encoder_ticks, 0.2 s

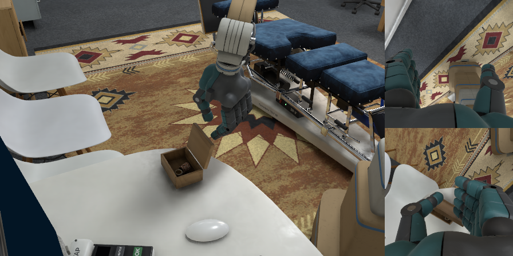R joints -16 94 98 -95 81 111, 311 -651 878, -14 -14 -98, 26 95 -18, 26, tips 0 -27 181, 43 24 184, 14 24 184, -14 24 184, -43 24 184. L joints 54 16 65 18 -116 100, 654 240 888, 0 0 -100, 0 -100 0, 156, tips 0 97 180, 43 -93 183, 14 -93 183, -14 -93 183, -43 -93 183. Torso joints 470. Camera 1085 -456 1450, -75 -26 -60, -33 94 1
1863,3123,3161,965,2967,3308,26,0,-27,181,43,24,184,14,24,184,-14,24,184,-43,24,184,2664,2228,2788,2255,732,3183,156,0,97,180,43,-93,183,14,-93,183,-14,-93,183,-43,-93,183,470

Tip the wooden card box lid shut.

1882,3099,3157,941,2992,3302,25,0,-28,180,43,24,183,14,24,183,-14,25,183,-43,24,183,2663,2230,2787,2256,733,3183,156,0,97,180,43,-93,183,14,-93,183,-14,-93,183,-43,-93,183,470
